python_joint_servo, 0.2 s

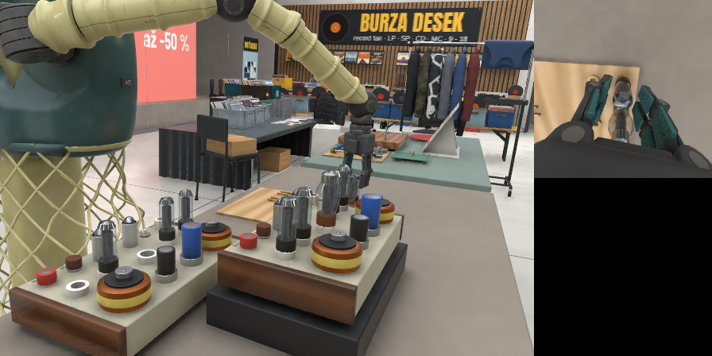R joints 106 -13 30 58 -32 -54 -27, 883 164 90, 0 0 -100, 93 -37 0, 46. Torso joints 723. Base. Camera 941 -1129 409, -25 94 -25, 96 27 4
arm.servo_j([1.846, -0.223, 0.527, 1.004, -0.560, -0.947, -0.473])
arm.gripper.move(0.046)
torso.move(0.723)
base.move(0.000, 0.000, 0.000)

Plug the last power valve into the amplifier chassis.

arm.servo_j([1.841, -0.225, 0.522, 1.006, -0.561, -0.937, -0.471])
